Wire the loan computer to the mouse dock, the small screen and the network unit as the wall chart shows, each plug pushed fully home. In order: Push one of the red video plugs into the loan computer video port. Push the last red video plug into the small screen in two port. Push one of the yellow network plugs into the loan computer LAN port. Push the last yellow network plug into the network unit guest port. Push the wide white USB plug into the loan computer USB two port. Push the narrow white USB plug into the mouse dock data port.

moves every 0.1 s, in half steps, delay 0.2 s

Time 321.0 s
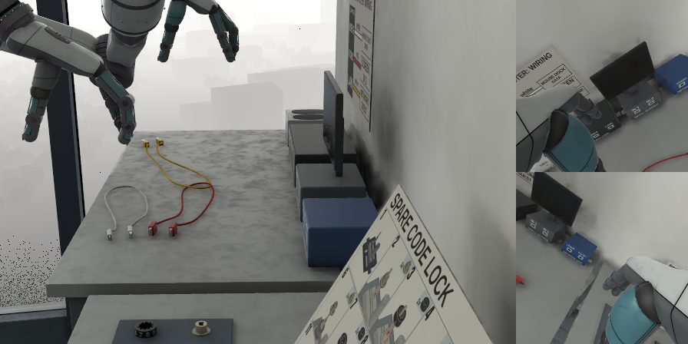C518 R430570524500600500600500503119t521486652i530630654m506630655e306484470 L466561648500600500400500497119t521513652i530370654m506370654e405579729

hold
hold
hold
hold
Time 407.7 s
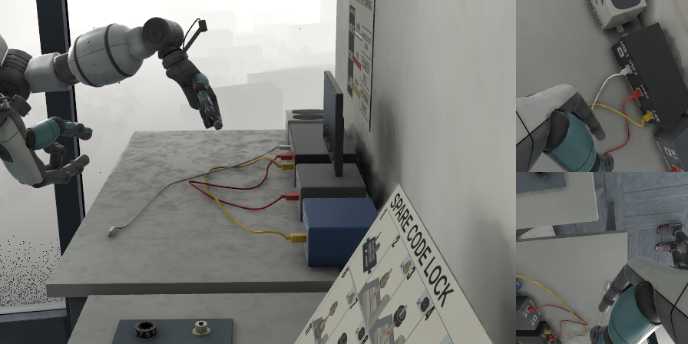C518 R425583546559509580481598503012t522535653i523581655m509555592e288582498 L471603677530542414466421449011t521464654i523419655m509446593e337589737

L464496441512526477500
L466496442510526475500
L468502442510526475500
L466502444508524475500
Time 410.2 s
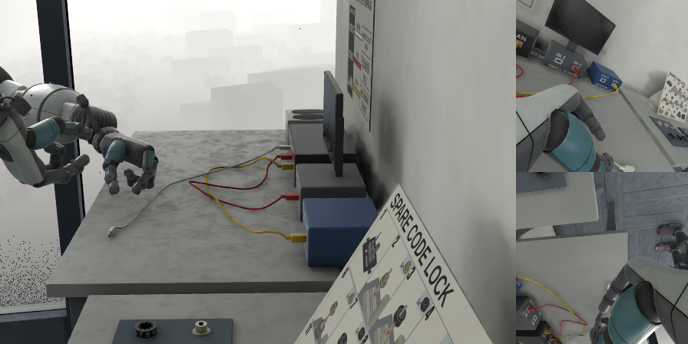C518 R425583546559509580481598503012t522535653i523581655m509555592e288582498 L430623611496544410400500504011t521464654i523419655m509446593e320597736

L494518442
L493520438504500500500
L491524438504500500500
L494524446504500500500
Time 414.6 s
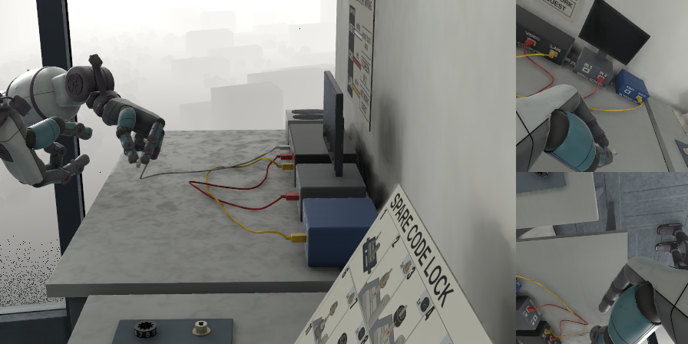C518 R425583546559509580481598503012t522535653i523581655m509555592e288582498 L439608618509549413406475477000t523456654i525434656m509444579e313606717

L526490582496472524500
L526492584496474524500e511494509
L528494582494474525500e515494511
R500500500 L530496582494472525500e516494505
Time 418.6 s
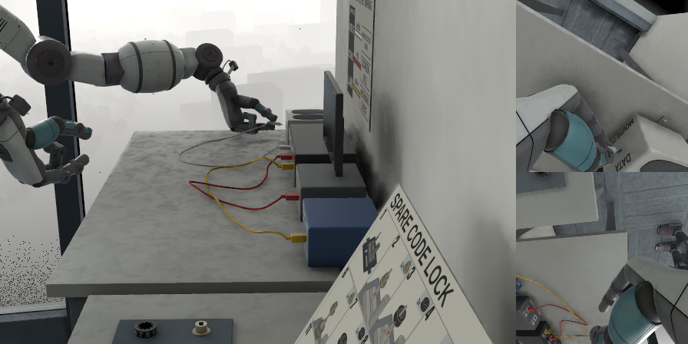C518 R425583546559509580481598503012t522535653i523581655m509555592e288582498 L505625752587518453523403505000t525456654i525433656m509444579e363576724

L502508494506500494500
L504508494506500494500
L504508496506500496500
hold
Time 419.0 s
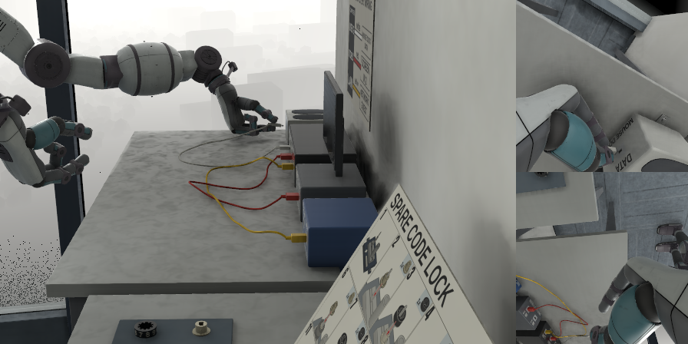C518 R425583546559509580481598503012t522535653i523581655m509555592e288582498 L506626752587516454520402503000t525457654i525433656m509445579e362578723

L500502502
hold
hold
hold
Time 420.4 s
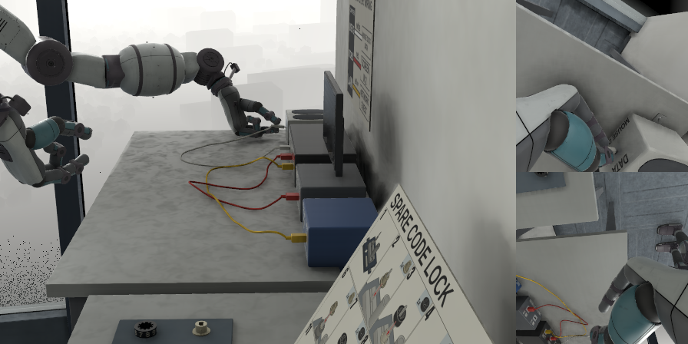C518 R425583546559509580481598503012t522535653i523581655m509555592e288582498 L508627752587516454518402500000t524457654i525433656m509445579e364576723

Lt501487496i502515495m500499499
Lt502483494i503518493m500499500
L506500500t503475491i505526490
L508500499t503473490i505528488
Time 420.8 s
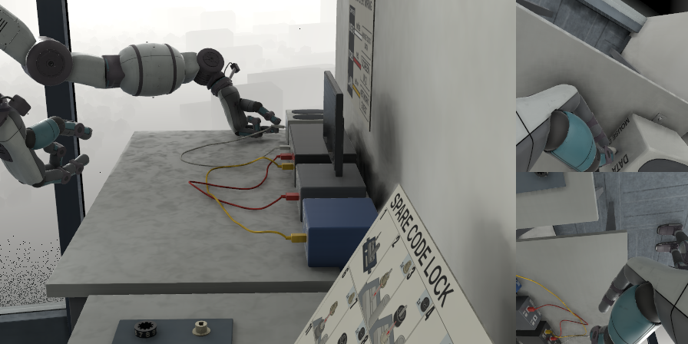C518 R425583546559509580481598503012t522535653i523581655m509555592e288582498 L508627752587516454518402500000t524456654i525433656m509445579e364576723

L510500497
L514500495m500500499
L516498495
L516498495
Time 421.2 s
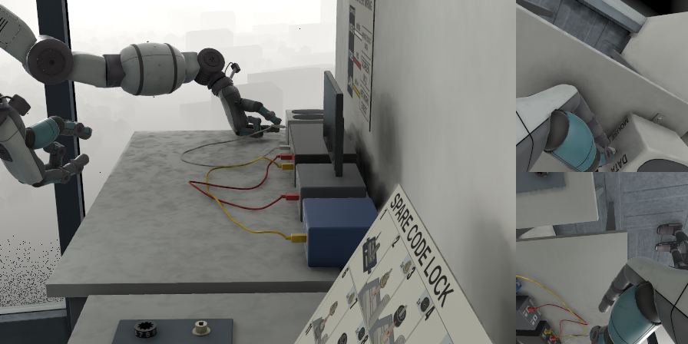C518 R425583546559509580481598503012t522535653i523581655m509555592e288582498 L508628752587516454518402500000t524456654i525434655m509444579e365575723

L516498495
L516498495
hold
hold
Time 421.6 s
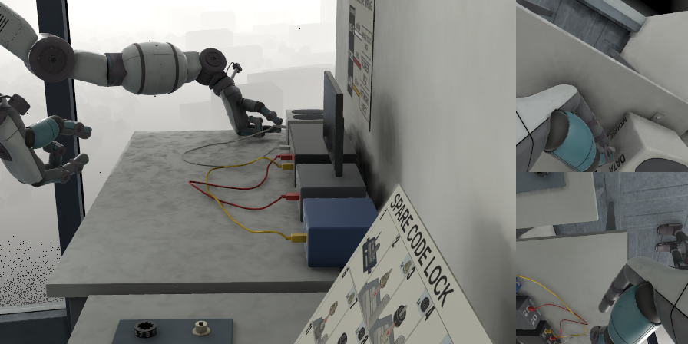C518 R425583546559509580481598503012t522535653i523581655m509555592e288582498 L509628752587516454518402500000t524455653i525434656m509444578e366574723

L504500498t502487496i502515495
L498500500t500501500i500501500
L498500502i500499500
hold
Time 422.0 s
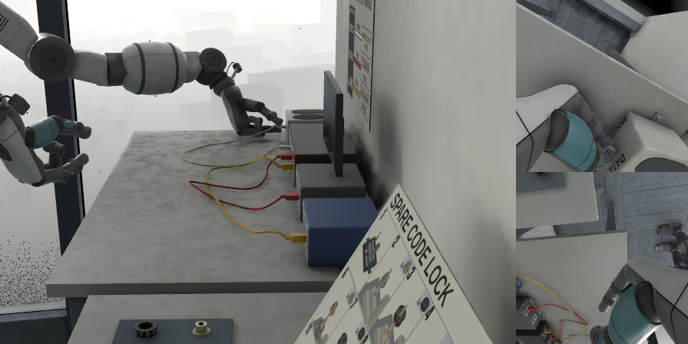C518 R425583546559509580481598503012t522535653i523581655m509555592e288582498 L509627752587516454518402500000t524455653i525433656m509444578e366574723

L498498500t500500499i500499500
L496496500i500498500
Lt500504499i499494499m500500501
L498498500t499508500i498483499m500501506
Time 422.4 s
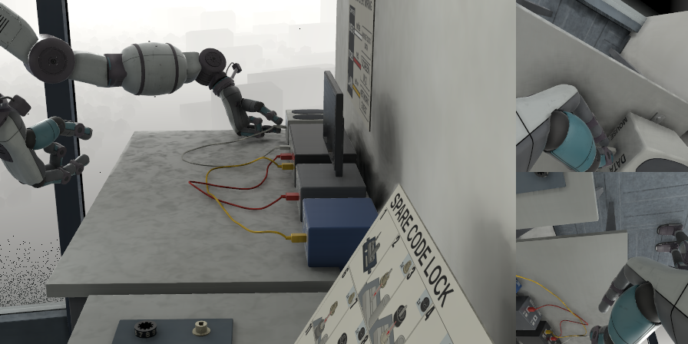C518 R425583546559509580481598503012t522535653i523581655m509555592e288582498 L509628752587516454518402500000t524458654i525433656m509444578e365575723

Lt498511500i497482496m500501507
Lt498507500i498486498m500501505
Lt499502500i499495500m500503506
Lt499498500i499497502m500502505
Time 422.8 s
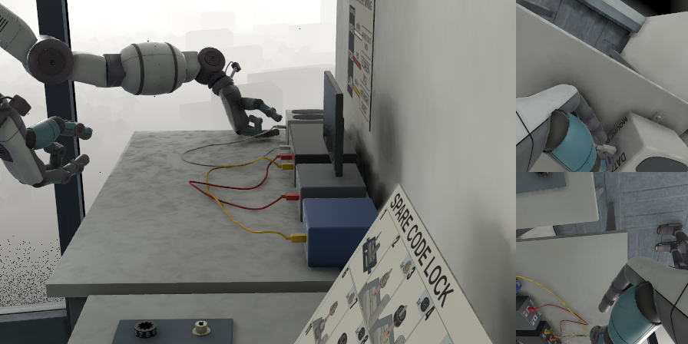C518 R425583546559509580481598503012t522535653i523581655m509555592e288582498 L509627752587516454518402500011t523465653i524422654m509445583e365575723

Lt500497500m500501505
L491504509
L478498530i499496501m500499502
L461484545m499499502
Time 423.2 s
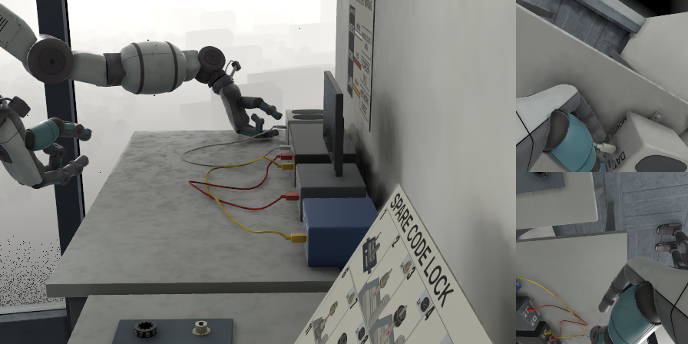C518 R425584546559509580481598503012t522535653i523581655m509555592e288582498 L509626752587516454518402500012t521466653i523420654m509447589e365575723

L447462548e452528528
L439442541i500502500m500499502
L432430531500502498500
L433426517
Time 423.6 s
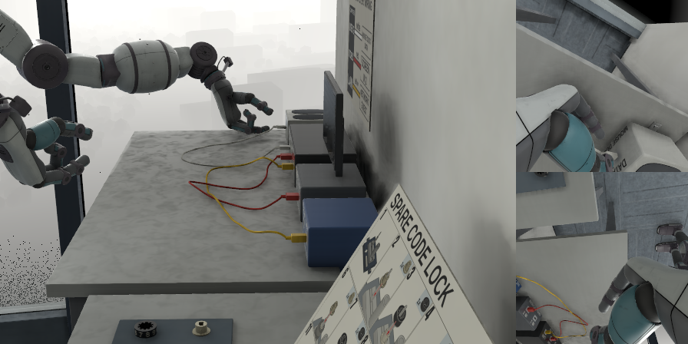C518 R425583546559509580481598503012t522535653i523581655m509555592e288582498 L503624758587517454519402500013t522465653i523416655m509446592e358580727

L438424505i500502499
L446428498
L450434500i500501500
L458440501
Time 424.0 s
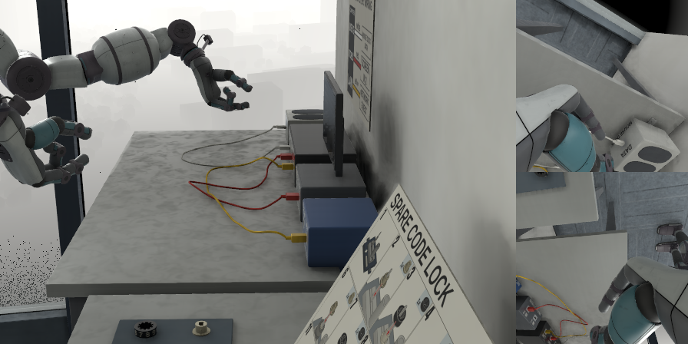C518 R425583546559509580481598503012t522535653i523581655m509555592e288582498 L487607764588516455518402499012t522465653i523419655m509446593e346587730

L466452500
L476466500
L488484499
hold
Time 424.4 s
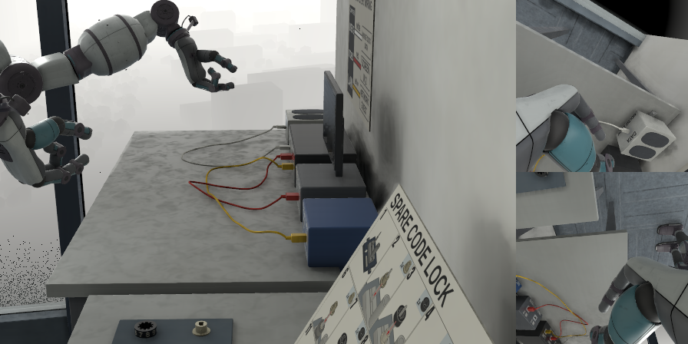C518 R425583546559509580481598503012t522535653i523581655m509555592e288582498 L477594764588516454518402500012t522465653i523419655m509445593e341590731

hold
hold
hold
hold
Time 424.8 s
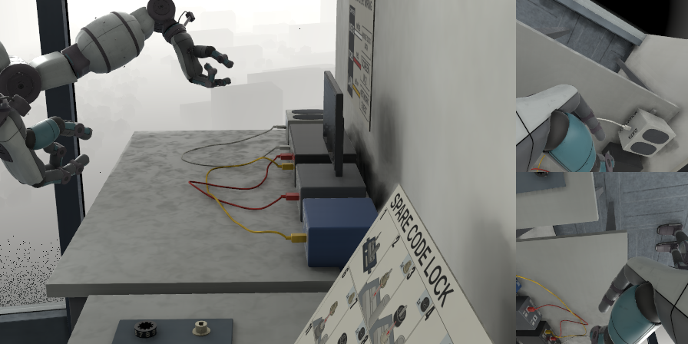C518 R425583546559509580481598503012t522535653i523581655m509555592e288582498 L476592764587516454518402500012t522465653i523419655m509445593e340590731

hold
hold
hold
hold
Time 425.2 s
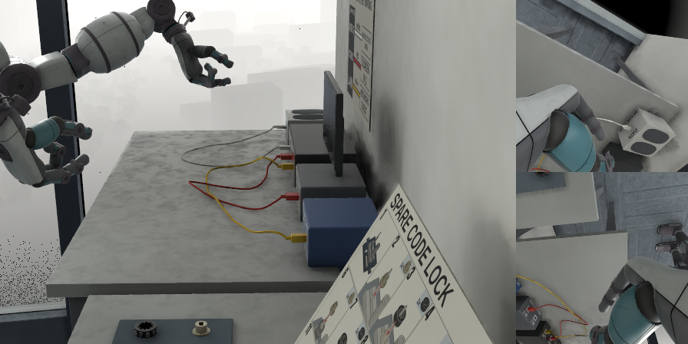C518 R425583546559509580481598503012t522535653i523581655m509555592e288582498 L476592764587516454518402500012t522465653i523419655m509445593e340590731

hold
hold
hold
hold
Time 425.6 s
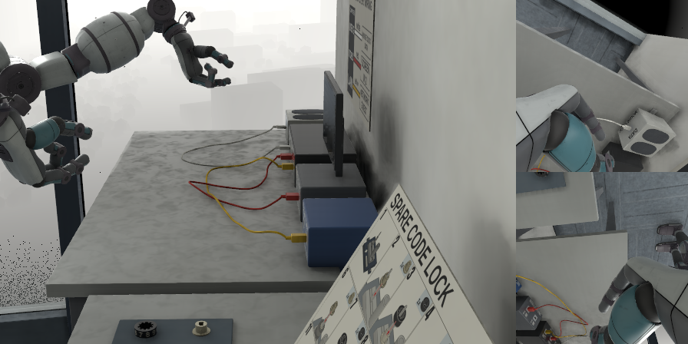C518 R425583546559509580481598503012t522535653i523581655m509555592e288582498 L476592764587516454518402500012t522465653i523419655m509445593e340590731

done
